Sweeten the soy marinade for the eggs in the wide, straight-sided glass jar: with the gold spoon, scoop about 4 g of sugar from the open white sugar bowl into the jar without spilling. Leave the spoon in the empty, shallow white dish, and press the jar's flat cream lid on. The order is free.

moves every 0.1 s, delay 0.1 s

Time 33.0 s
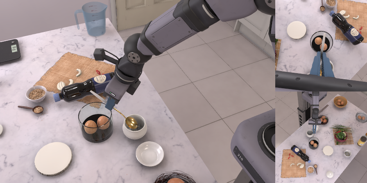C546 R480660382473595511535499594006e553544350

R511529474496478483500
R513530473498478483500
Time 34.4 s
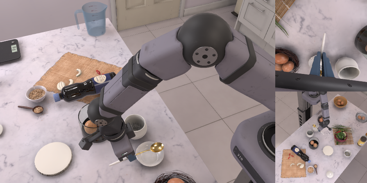C546 R497690356525596510464500593006e530564342

hold
R499504501
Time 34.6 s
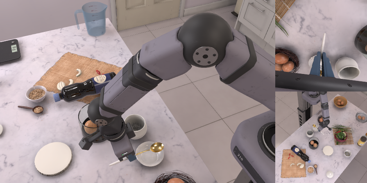C546 R497690356525596510464500593006e530564342

R500509501
R500511500
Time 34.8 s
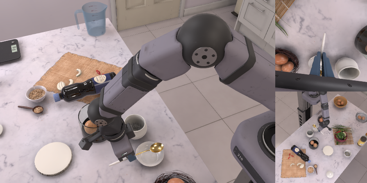C546 R497691357525596510464500593006e530564343

R500511500
R500508500
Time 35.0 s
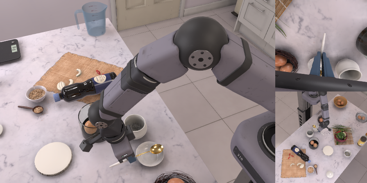C546 R497694357525596510464500593006e528567343

R500505500
hold
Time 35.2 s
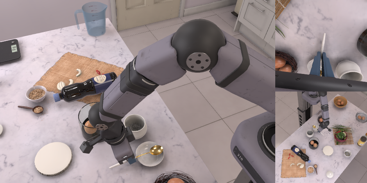C546 R497695357525596510464500593006e528567343

hold
hold
R500500500501500500540
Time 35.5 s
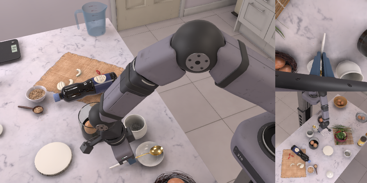C546 R497696357525596510464500593006e528568343

R500500500501500500540
R500500500500500500540
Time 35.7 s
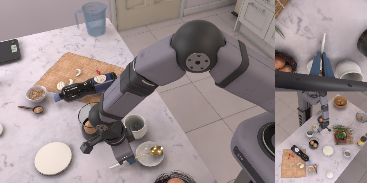C546 R497696357525596510464499593036e528568343

R500500500500500500540
R500500500500500500540
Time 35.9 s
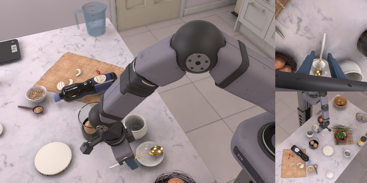C546 R497696357525596510464499593070e528568343

R500500499500500500540
R500500500500500500534
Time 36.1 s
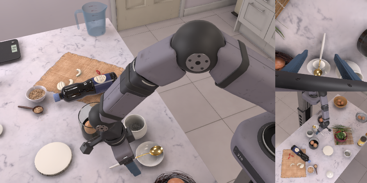C546 R497696357525596510464499593109e528568343

hold
R500499500
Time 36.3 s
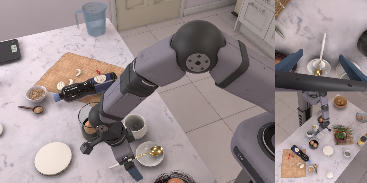C546 R497696357525596510464499593128e528568342

hold
R500498500
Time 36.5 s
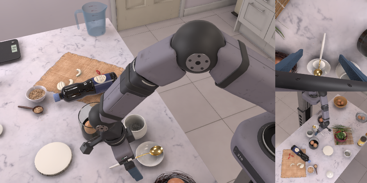C546 R497695357524596510464499593128e528567342

R501496500
R499490500500501500500
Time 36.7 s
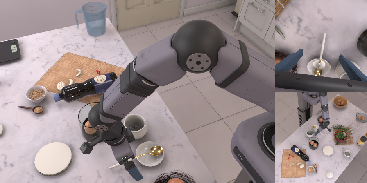C546 R497695357524596510464499593128e528567342

R496482500499501501500
R487474500499505504500
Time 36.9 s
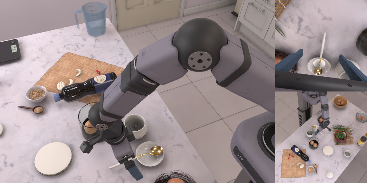C546 R497693357525596510464499593128e529566342

R476468499498510507500
R466466498497514509500
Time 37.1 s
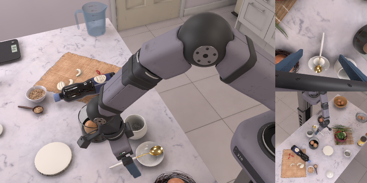C546 R494686356521597508469499595128e532561343

R460469499497516510500
R456475499498516511500
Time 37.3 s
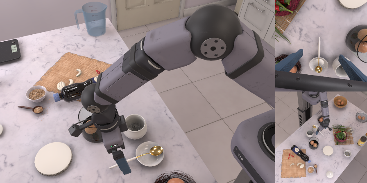C546 R488680356516599505477499597128e533560343

R453481498499516511500
R451488498499516511500
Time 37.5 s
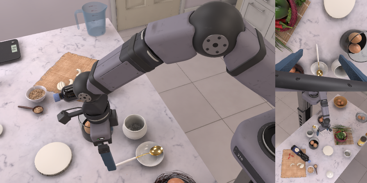C546 R476674356507600501492499600128e533560344

R450495498500516512500
R450504499501516512500
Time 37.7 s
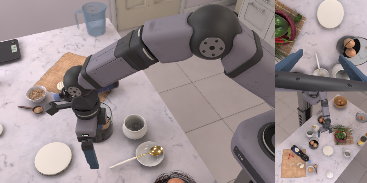C546 R468672355501600501501499600128e532562344

R452514499501515512500
R458526499502515512500
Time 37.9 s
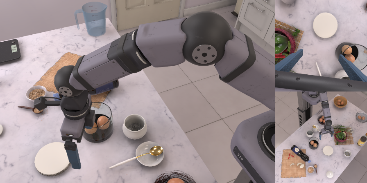C546 R455673355491600502516499599128e527568343

R466535500503516511500
R476536500503514510500
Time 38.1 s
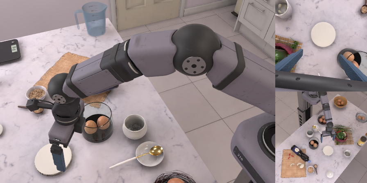C546 R446679355483598505528500596128e524574342

R485531500502510508500
R493522500502506506500
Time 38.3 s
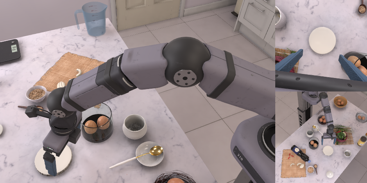C546 R442687355478597509537500593128e522578341

R497513500
R499506500
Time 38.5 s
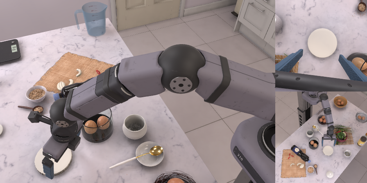C546 R441691355475596511541500591128e521580341

hold
hold
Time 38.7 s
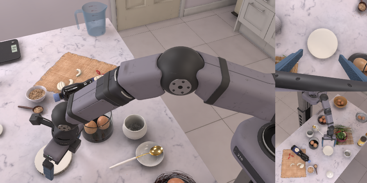C546 R440692355475596511540500591128e521580341

hold
R499504500
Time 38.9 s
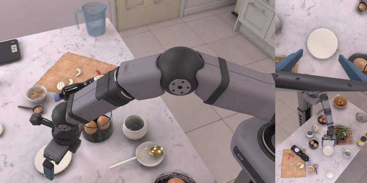C546 R440692355475596511540500592128e521580341

R498509501
R496514502
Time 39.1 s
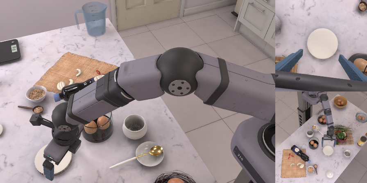C546 R440694355475596511540500592128e521582341

R493516503
R491514504
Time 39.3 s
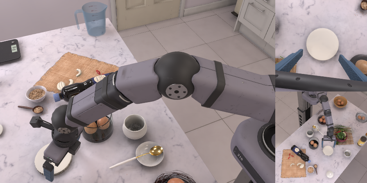C546 R439697356475596511540500592128e519585341

R489510506
R487505506
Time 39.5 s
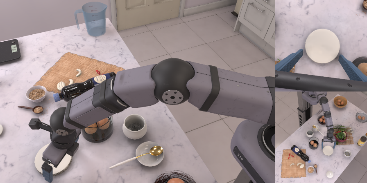C546 R436699357475596511540500592128e518590342

R487503506
R487501506
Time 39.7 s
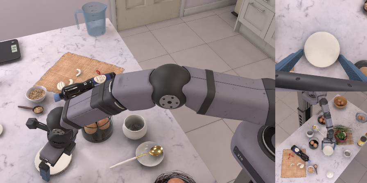C546 R434700358475596511540500592128e518592342

R488501506
R490500504
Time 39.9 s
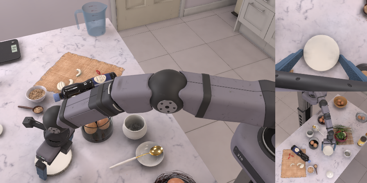C546 R432700359475596511540500592128e517596343

R494500502
R497499501
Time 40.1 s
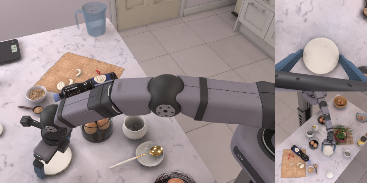C546 R430700360475596511540500592128e517600343

hold
hold
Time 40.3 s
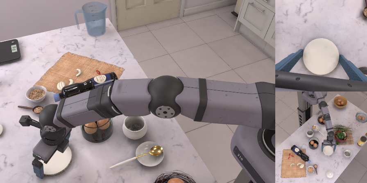C546 R429700360475596511540500592128e517601343

hold
R500500500500500500470
hold
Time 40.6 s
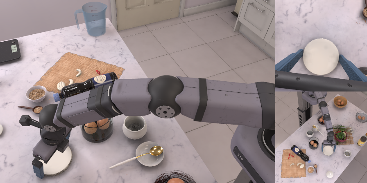C546 R429700360475596511540500592128e517601343

hold
hold
R500498500
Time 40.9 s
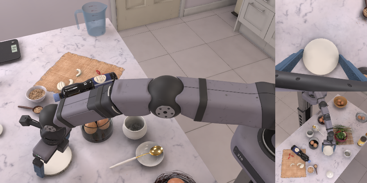C546 R429700360475596511540500592123e517601343

R500494501
R501484503
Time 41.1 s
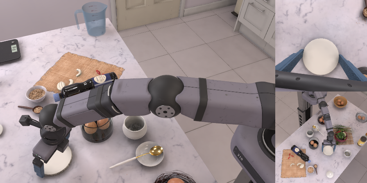C546 R429699360475596511540500592123e517600343

R504472505
R507461509
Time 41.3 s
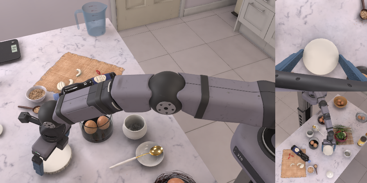C546 R430693361474596511540500592123e518595344

R510457514
R513458520
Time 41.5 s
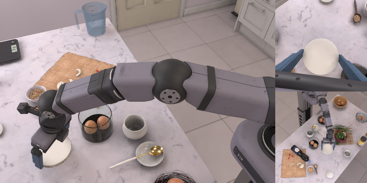C546 R431686363474596511540500592123e519590344

R517463525
R520469530
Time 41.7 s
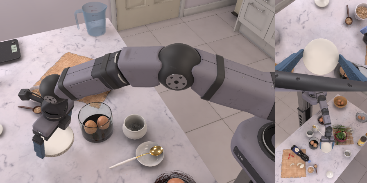C546 R435676369474596511540500592123e523578347

R522476534
R524484538
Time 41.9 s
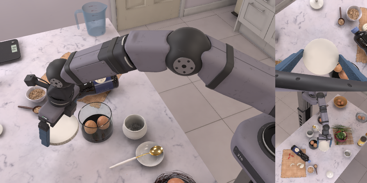C546 R439671374474596511540500592123e525575349

R526492540
R524499537
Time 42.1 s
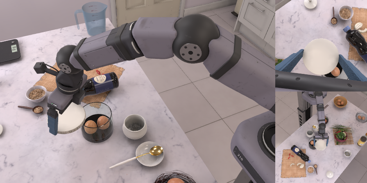C546 R444668383474596511540500592123e528570353

R520503531
R515504522
